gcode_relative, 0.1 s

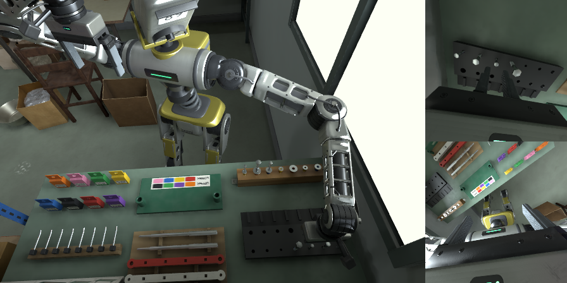R 275 -51 544, 0 0 -100, 0 -100 0, 110. L 374 578 98, -1 -1 -100, 37 -93 1, 26. Base. Camera 634 390 881, -54 -24 -81, -33 94 -6

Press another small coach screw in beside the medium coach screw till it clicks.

T2 G91 G1 X2.3 Y0.8 Z-2.7
